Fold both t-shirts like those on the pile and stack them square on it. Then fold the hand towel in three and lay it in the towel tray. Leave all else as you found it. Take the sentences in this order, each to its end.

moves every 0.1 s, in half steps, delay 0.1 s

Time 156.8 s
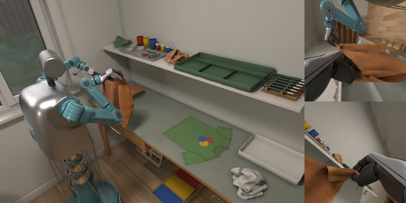C531 R436639561575559531555419522000t513546621i522557625m503557624e421691523 L384660618559572536439512578000t516456623i522444626m502451623e278653636

hold
hold
hold
hold
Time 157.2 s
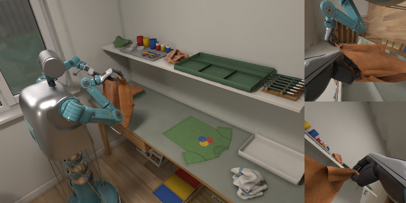C531 R436639561575559531555419522000t513546621i522557625m503557624e421691523 L384660618559572536439512578000t516456623i522444626m502451623e278653636

hold
hold
hold
hold
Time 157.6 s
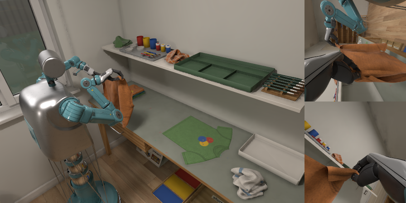C531 R436639561575559531555419522000t513546621i522557625m503557624e421691523 L384660618559572536439512578000t516456623i522444626m502451623e278653636

hold
hold
hold
hold
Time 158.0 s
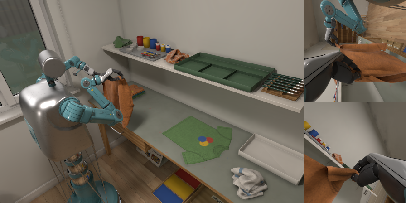C531 R436639561575559531555419522000t513546621i522557625m503557624e421691523 L384660618559572536439512578000t516456623i522444626m502451623e278653636

hold
hold
hold
hold
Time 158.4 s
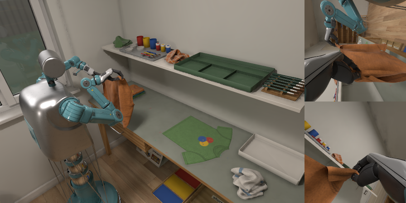C531 R436639561575559531555419522000t513546621i522557625m503557624e421691523 L384660618559572536439512578000t516456623i522444626m502451623e278653636

hold
hold
hold
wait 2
B499498500
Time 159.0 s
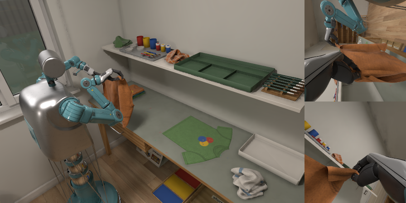C531 R436639561575559531555419522000t513546621i522557625m503557624e421691523 L384660618559572536439512578000t516456623i522444626m502451623e278653636

B495489500
R500500498 B488476500
B481464500
B478459500
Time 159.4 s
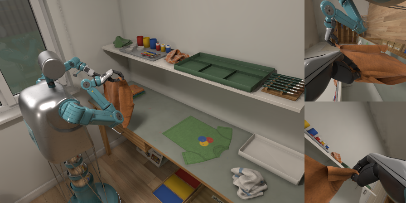C531 R438639555575559531555419522000t513546621i522557625m503557624e423691518 L386660611559572535439512578000t516456623i522444626m502451623e280653630

B479462500
B484471500
B492485500
hold
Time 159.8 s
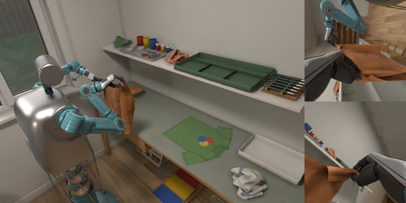C531 R443639536574559531555419522000t513546621i522557625m503557624e428691500 L391660593559572536439511578000t516456623i522444626m502451623e285653612

hold
hold
hold
hold
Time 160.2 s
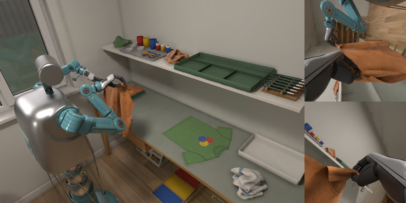C531 R442639538575559531555419522000t513546621i522557625m503557624e428691499 L391660594559572536439512578000t516456623i522444626m502451623e285653612

hold
hold
hold
hold
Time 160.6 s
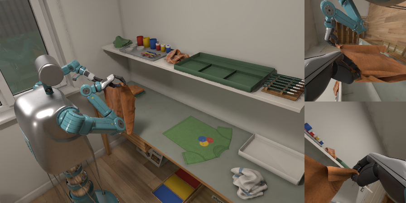C531 R442639537575559531555419522000t513546621i522557625m503557624e428691499 L391660594559572536439512578000t516456623i522444626m502451623e285653612

hold
hold
hold
hold
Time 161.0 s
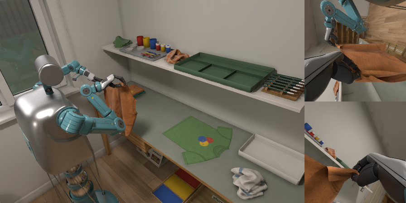C531 R442639537575559531555419522000t513546621i522557625m503557624e428691499 L391660594559572536439512578000t516456623i522444626m502451623e285653612

hold
R502524502497498506500 L500520500497500504500
R503552505494494509500 L502544502497498506500
R507580507493492515500 L505568505494498509500
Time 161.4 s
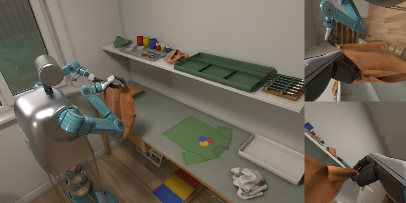C531 R443642537573561531556421524000t513546621i522557625m503557624e428692498 L391663594558574535438511578000t516456623i522444626m502451623e285653611

R507594507492490519500 L507582505492498511500
R507604505490490520500 L504588509491498513500
R507606505489488522500 L502588513491496513500
R507604504489488522500 L502594511491496513500
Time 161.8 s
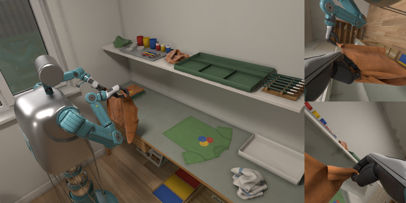C531 R444663539562572532564431533000t513546621i522557625m503557624e423704485 L392680596551580532436511576000t516456623i522444626m502451623e285658611

R507604504490490520500 L504598509491498513500
R507602505488490518500 L504598509493498513500
R509600508489490516500e490520429 L506594509494498511500
R508600510491490515500e495514432 L504588509494498509500
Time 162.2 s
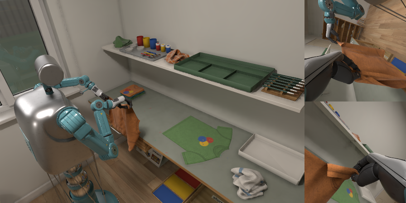C531 R445685540548583529570444544000t513546621i522557625m503557624e418713469 L392701597543586528434509575000t516456623i522444626m502451623e287664610

R505602507491490515500e492512435 L502586511494496509500
R505600505491490515500e491508441 L500588510494496509500
R507600505491490513500e494504448 L500590510496498507500
R507600507491490513500e498500457 L503588507495498507500
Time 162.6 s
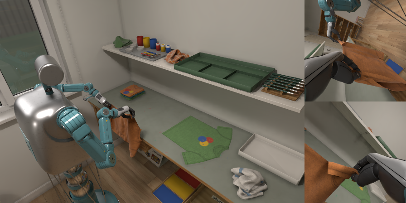C531 R446707542537589526572454552000t513546621i522557625m503557624e416715456 L393720599537590524432508573000t516456623i522444626m502451623e289671608

R507594507491492513500 L505584505494498509500
R505578505491494513500 L505570505496498507500
R501560504494494509500 L503554505497498506500
R500532502 L502530502
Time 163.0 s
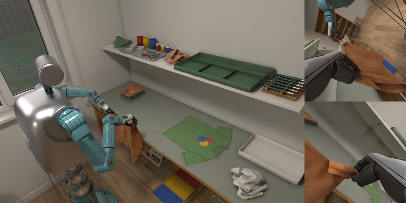C531 R446726543528593522573464559000t513546621i522557625m503557624e416715449 L393737600532592522431507572000t516456623i522444626m502451623e294678606

R500510500500498502500
hold
hold
hold
